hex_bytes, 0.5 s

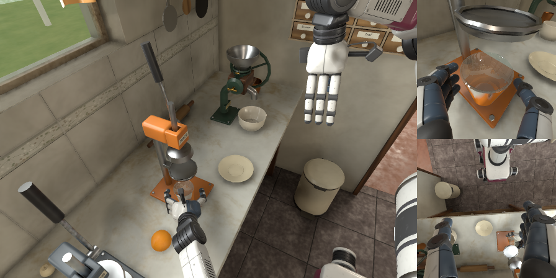R 269 344 480, 19 98 -11, -48 -1 -88, 126, tips 0 -75 145, 23 74 147, 0 74 147, -23 74 147. L -120 740 482, -16 43 89, 98 -1 18, 102, tips 0 61 145, 23 -59 147, 0 -59 147, -23 -59 147. Camera 804, -3 69 72, 100 5 0

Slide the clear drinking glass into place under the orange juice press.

8008018008008008000008008008008008008008008008008008008007FF7FF7FF8008008006C38007588018008F08048008F08048008F0804
